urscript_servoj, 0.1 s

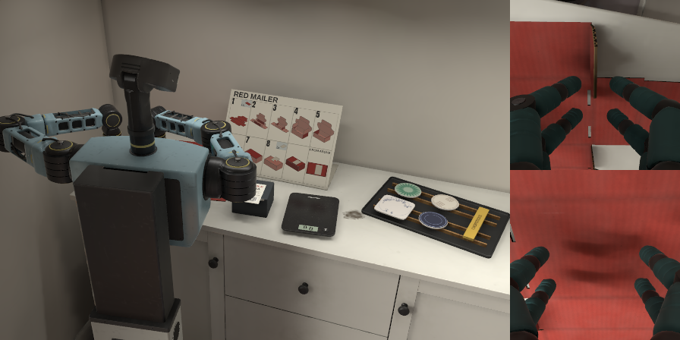R joints 86 -18 -96 43 91 -84 -27, 490 129 42, -1 -1 -100, 2 100 -1, 84, tips 19 -51 131, 19 50 131, -19 50 131, -19 -50 131. L joints 87 66 -93 116 86 -86 -40, 427 261 65, 0 0 -100, 1 100 0, 26, tips 19 21 131, 19 -21 131, -19 -21 131, -19 21 131. Torso joints 730. Base. Camera -1089 -471 1056, 85 14 -51, 17 -99 1
servoj([1.4961, -0.3194, -1.6754, 0.7531, 1.5814, -1.4710, -0.4743]) # right
rq_move(62) # right
set_thumb([0.019, -0.051, 0.131]) # right
set_index([0.019, 0.050, 0.131]) # right
set_middle([-0.019, 0.050, 0.131]) # right
set_ring([-0.019, -0.050, 0.131]) # right
servoj([1.5249, 1.1456, -1.6187, 2.0233, 1.5083, -1.4985, -0.7030]) # left
rq_move(196) # left
set_thumb([0.019, 0.021, 0.131]) # left
set_index([0.019, -0.021, 0.131]) # left
set_middle([-0.019, -0.021, 0.131]) # left
set_ring([-0.019, 0.021, 0.131]) # left
set_torso([0.730])
set_base([0.000, 0.000, 0.0000])

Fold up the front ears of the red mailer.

servoj([1.4466, -0.3447, -1.6990, 0.6972, 1.5615, -1.4237, -0.5056]) # right
rq_move(50) # right
set_thumb([0.019, -0.053, 0.131]) # right
set_index([0.019, 0.053, 0.131]) # right
set_middle([-0.019, 0.053, 0.131]) # right
set_ring([-0.019, -0.053, 0.131]) # right
servoj([1.5178, 1.1428, -1.6566, 2.0231, 1.4848, -1.4583, -0.6967]) # left
set_torso([0.732])
set_base([0.000, 0.000, 0.0002])
